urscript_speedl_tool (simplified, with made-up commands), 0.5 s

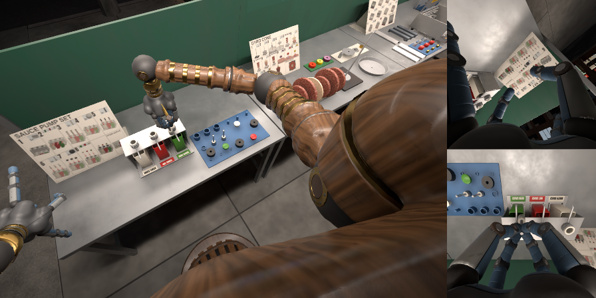R -253 686 551, 0 100 0, -97 0 24, 4, tips 0 -11 179, 12 0 179, 0 13 179, -12 0 179. L -640 691 191, -38 66 65, -86 0 -50, 57, tips 0 39 179, 146 0 158, 0 -38 179, -145 0 158. Base. Camera 1772, 0 86 52, 100 0 0

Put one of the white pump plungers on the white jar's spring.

right: speedl(in_tool([0.096, 0.202, -0.024, 0.00, 0.00, 0.00]), a=5)
right: rq_move(255)
right: set_thumb([0.000, 0.000, 0.000])
right: set_index([0.000, 0.000, 0.000])
right: set_middle([0.000, 0.000, 0.000])
right: set_ring([0.000, 0.000, 0.000])
left: speedl(in_tool([0.000, 0.000, 0.000, 0.00, 0.00, 0.00]), a=5)
left: rq_move(180)
left: set_thumb([0.000, 0.000, 0.000])
left: set_index([0.000, 0.000, 0.000])
left: set_middle([0.000, 0.000, 0.000])
left: set_ring([0.000, 0.000, 0.000])
set_base([0.000, 0.000, 0.000])
